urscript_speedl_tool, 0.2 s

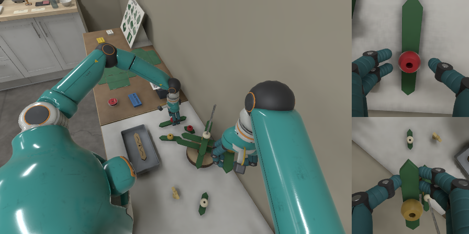R 153 444 207, -3 100 1, -95 -3 31, 20, tips 0 -20 145, 12 18 146, -12 17 146. L 1 772 616, 1 100 -2, -39 2 92, 51, tips 0 35 146, 12 -34 147, -12 -33 146. Base. Camera 1646, 2 78 63, 100 -2 0

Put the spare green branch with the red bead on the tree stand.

speedl(in_tool([0.000, 0.000, 0.000, 0.00, 0.00, 0.00]), a=5) # right
rq_move(244) # right
set_thumb([0.000, 0.000, 0.000]) # right
set_index([0.000, 0.000, 0.000]) # right
set_middle([0.000, 0.000, 0.000]) # right
speedl(in_tool([0.091, -0.002, -0.049, 0.00, 0.00, 0.00]), a=5) # left
rq_move(166) # left
set_thumb([0.000, -0.001, 0.000]) # left
set_index([0.000, 0.001, 0.000]) # left
set_middle([0.000, -0.004, 0.000]) # left
set_base([0.000, 0.000, 0.00])
